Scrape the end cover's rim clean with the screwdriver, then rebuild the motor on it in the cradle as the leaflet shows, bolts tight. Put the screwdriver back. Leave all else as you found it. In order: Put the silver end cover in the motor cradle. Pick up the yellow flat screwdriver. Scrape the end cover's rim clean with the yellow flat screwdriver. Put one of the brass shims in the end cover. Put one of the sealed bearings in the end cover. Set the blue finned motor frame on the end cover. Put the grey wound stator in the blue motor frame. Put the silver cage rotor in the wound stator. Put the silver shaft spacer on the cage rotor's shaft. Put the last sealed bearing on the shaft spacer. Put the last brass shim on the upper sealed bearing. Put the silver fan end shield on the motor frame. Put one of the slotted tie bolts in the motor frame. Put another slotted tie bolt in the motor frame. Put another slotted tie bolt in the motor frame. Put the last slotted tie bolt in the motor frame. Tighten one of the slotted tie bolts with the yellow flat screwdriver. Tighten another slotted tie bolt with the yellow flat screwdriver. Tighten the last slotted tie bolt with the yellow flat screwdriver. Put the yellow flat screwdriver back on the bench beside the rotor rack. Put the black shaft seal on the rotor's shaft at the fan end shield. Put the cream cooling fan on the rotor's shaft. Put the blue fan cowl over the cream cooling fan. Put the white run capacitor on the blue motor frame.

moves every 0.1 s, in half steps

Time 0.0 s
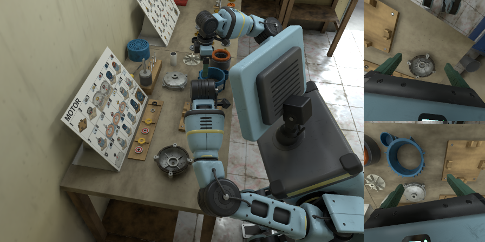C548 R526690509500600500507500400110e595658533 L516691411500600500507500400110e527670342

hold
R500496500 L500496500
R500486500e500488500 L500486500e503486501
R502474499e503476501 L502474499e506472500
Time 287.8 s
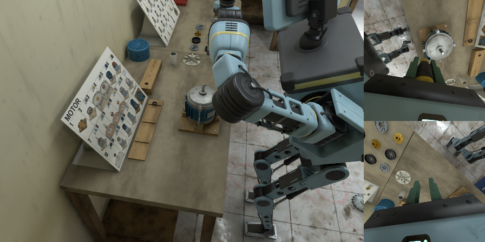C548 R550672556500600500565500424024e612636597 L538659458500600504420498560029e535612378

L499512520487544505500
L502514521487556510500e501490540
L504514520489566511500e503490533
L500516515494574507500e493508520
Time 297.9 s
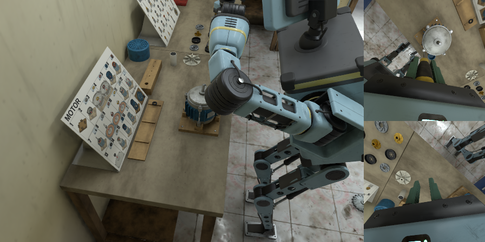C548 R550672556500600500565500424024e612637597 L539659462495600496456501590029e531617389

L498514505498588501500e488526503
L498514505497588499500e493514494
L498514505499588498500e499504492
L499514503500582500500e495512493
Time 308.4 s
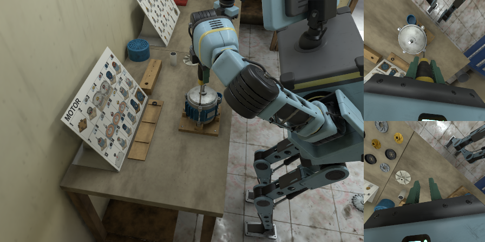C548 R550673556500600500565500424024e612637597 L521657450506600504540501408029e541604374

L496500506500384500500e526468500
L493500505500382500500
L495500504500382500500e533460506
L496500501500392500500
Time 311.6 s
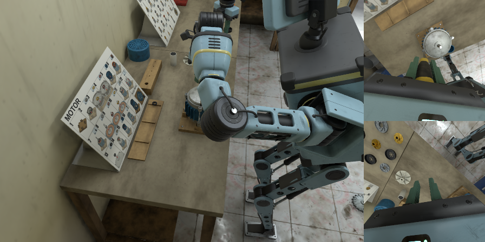C548 R550673556500600500565500424024e612637597 L519658450495600505581501559029e528629376

L500516500499570498500
L497514499500526500500
hold
L497514499
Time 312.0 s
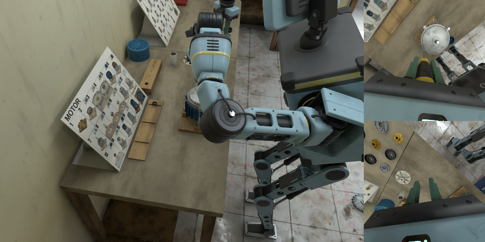C548 R550672556500600500565500424024e612637597 L519658450496600506591501541029e528632376

hold
L497504499e502496499
L497494499499494498500e509476494
L495492498500452500500e512466493
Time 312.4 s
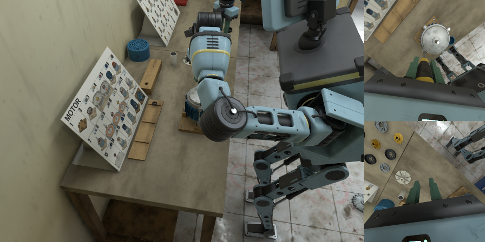C548 R550673556500600500565500424024e612637597 L519657450496600505588501547029e528629376

L494494496501408502500e512466497
L497498493500388500500
L497500493500384500500e509476501
L497500493500384500500e510472504
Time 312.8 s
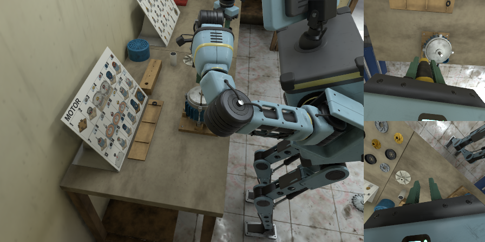C548 R550672556500600500565500424024e612637597 L519657449493600500523501597029e531623375

L500500494500384500500e512470504
L501500493500382500500
L501500493500382500500e510476504
L504500494500384500500
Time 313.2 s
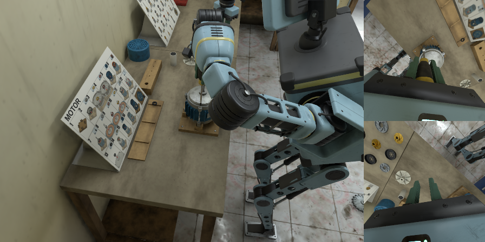C548 R550672556500600500565500424024e612637597 L519657448495600495439501579029e533617376

L507500495500384500500e512474504
L507500497500384500500e514472503
L506498500500384500500e514474503
L506500500500390500500
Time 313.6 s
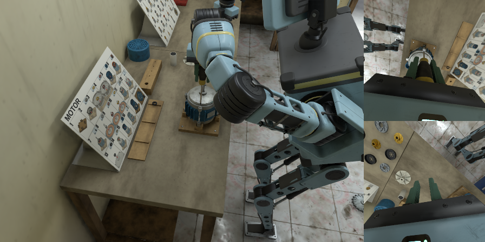C548 R550673556500600500565500424024e612637597 L520657448501600493400501503029e536611377

L506500500500396500500
L505500502502394499500
L506500504502388499500
L504500505500384500500e517476495
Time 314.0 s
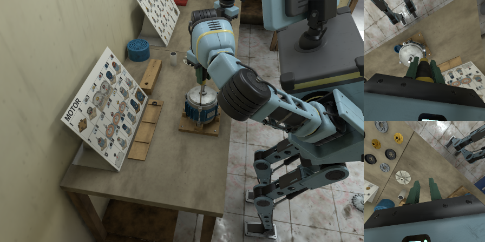C548 R550672556500600500565500424024e612637597 L521657449506600496430501428029e538608376

L504498505500384500500
L503498507500384500500e523470497
L500500506500382500500e525468499
L499500507500384500500
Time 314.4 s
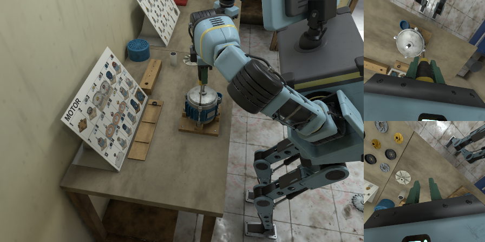C548 R550673556500600500565500424024e612637597 L521657450507600502512501401029e543602376

L499500507500384500500e529466501
L499498507500384500500
L496498506500384500500e535462507
L493500503500386500500
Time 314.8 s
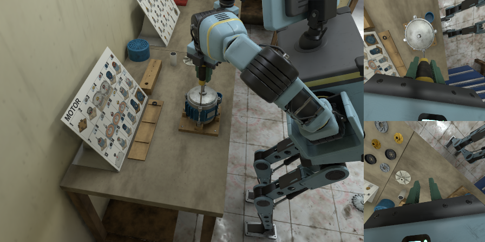C548 R550673556500600500565500424024e612637597 L520657450503600506585501447029e550594377

L492498501501388502500
L496506501501418502500e512488504
L498516501500464500500e490510496
L500518500500522500500e469532487
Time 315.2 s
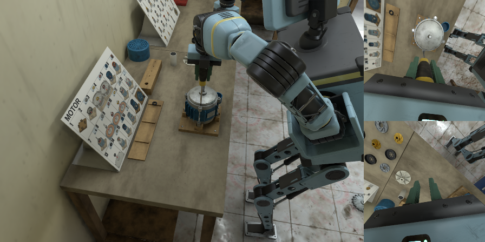C548 R550672556500600500565500424024e612637597 L520658451499600507599501489029e553591378

L504514499500578500500e460544481
L505514496500610500500e459546484
L504514494499618498500e462546487
L501514493499620498500e465544493
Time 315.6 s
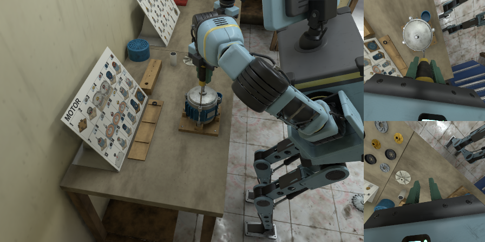C548 R550673556500600500565500424024e612637597 L521658450504600505562501422029e545600375

L501516493502620499500e468540496
L501516493502618499500e471538499
L500516494500618500500e473538502
L498514494499620498500e474538504
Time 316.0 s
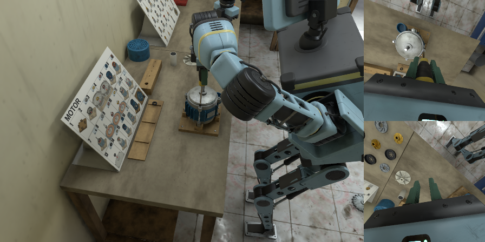C548 R550673556500600500565500424024e612637597 L521658449506600499478500402029e540607375

L496514495501620497500e476534505
L494514496501620497500e478534504
L494514496501620497500e480532504
L493516499501620497500e483530500
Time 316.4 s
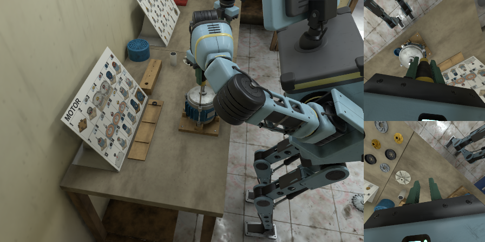C548 R550672556500600500565500424024e612637597 L521658448503600494410500455029e536612376

L493516499501620497500e483532500
L494516500501620497500e483534500
L494516500501620497500e484532498
L493516503499620496500e484534498
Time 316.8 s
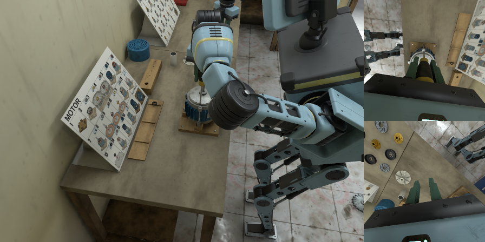C548 R550672556500600500565500424024e612637597 L520658448497600494409500542029e533617377

L493516503499620496500e485534500
L495516504499620496500e487532499
L496516506499618498500e489530494
L498516505499620498500e488530498
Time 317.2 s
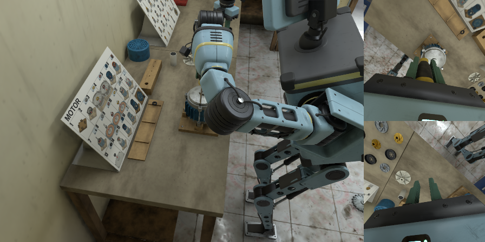C548 R550672556500600500565500424024e612637597 L519658449493600498475501597029e531623376

L499516507499620498500e488532498
L500516506499618498500e490532496
L500516506499620498500e488536498
L502516506499620498500e490532497
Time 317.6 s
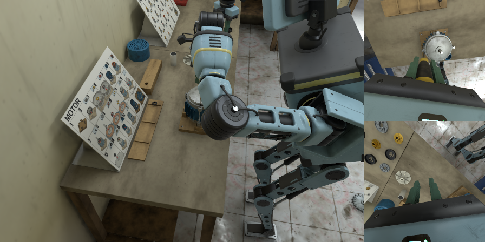C548 R550673556500600500565500424024e612637597 L519658450493600503560501580029e529628376

L504516505499618498500e491530499
L503516503500588500500
L500516500500542500500
hold
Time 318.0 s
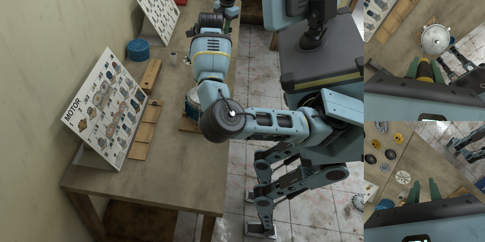C548 R550672556500600500565500424024e612637597 L519658450495600506591502541029e528631376

hold
L497504499
L497494499499494498500e507478497
L495492498500452500500e514460492
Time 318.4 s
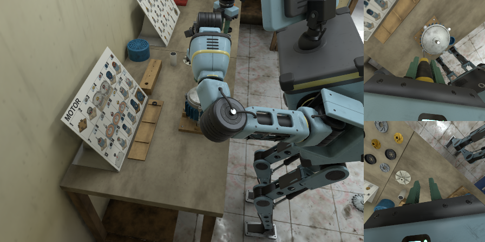C548 R550673556500600500565500424024e612637597 L519658450496600505588501547029e528630376

L496494495500406500500e513464495
L498498494500388500500
L495502493500384500500e510474503
L497500493500384500500e512470502
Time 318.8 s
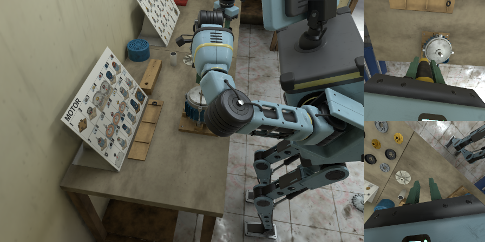C548 R550673556500600500565500424024e612637597 L518657449493600500523501597029e531623375

L500498494500384500500e512472502
L501498493500384500500
L501500493500384500500e510476504
L504500494500384500500
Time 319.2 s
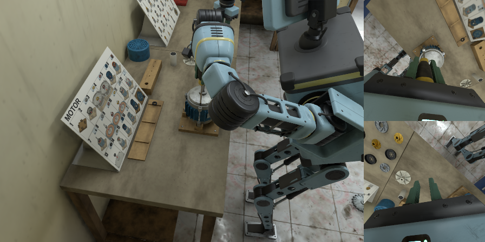C548 R550672556500600500565500424024e612637597 L519657448495600495439501579029e533617376

L507500495500382500500e512474504
L507500497500382500500e514474503
L508498499500384500500e514474503
L506500500500390500500
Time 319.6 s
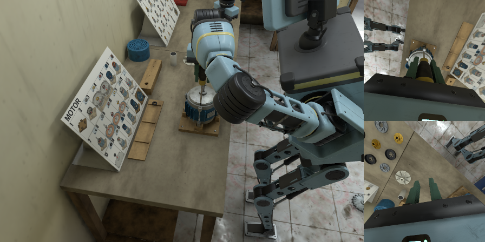C548 R550672556500600500565500424024e612637597 L520657448501600493400501503029e536612377

L504500500500396500500
L505502502502394499500
L506498504502388499500
L506498504500384500500e518474497
